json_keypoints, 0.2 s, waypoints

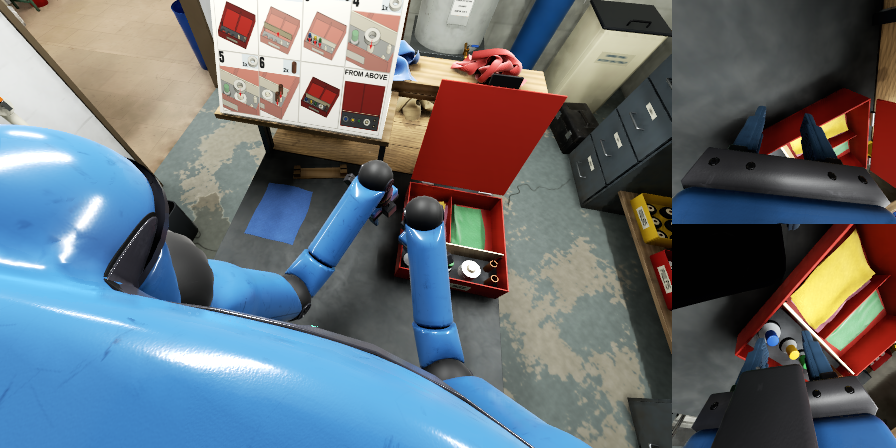R 486 -26 116, 26 -10 -96, 89 -35 28, 50. L 533 95 115, 26 -10 -96, 89 -36 28, 50. Base. Head 26 60. Camera 90 26 800, 45 22 -87, 44 -90 0
{"right": {"points": [455.4, -13.3, 231.0, 455.1, -13.2, 106.0, 517.3, -37.8, 125.3]}, "left": {"points": [502.4, 107.6, 230.2, 564.4, 83.0, 124.5, 502.2, 107.9, 105.3]}, "base": [0.0, 0.0, 0.000], "head": [0.451, 1.049]}

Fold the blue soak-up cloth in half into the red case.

{"right": {"points": [455.3, -11.2, 231.1, 455.1, -11.4, 106.2, 517.3, -35.9, 125.5]}, "left": {"points": [502.3, 109.8, 230.0, 564.3, 84.8, 124.4, 502.1, 109.6, 105.0]}, "base": [-1.1, 14.1, 0.093], "head": [0.449, 1.050]}
